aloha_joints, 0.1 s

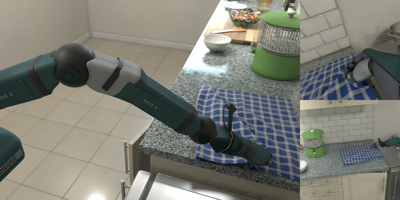R joints 71 60 66 -7 73, 367 -766 951, 74 -38 -55, -51 -85 -10, 0, tips 16 35 125, 22 49 125, 4 47 125. Torso joints 631. Camera -310 -640 1523, 79 27 -55, 33 -94 1
[1.234, 1.055, 1.158, -0.116, 1.274, 0.00, 0.016, 0.035, 0.125, 0.022, 0.049, 0.125, 0.004, 0.047, 0.125, 0.631]

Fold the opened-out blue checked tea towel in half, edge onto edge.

[1.234, 1.072, 1.110, -0.118, 1.325, 0.00, 0.021, 0.079, 0.100, 0.017, 0.022, 0.109, 0.006, 0.033, 0.116, 0.631]
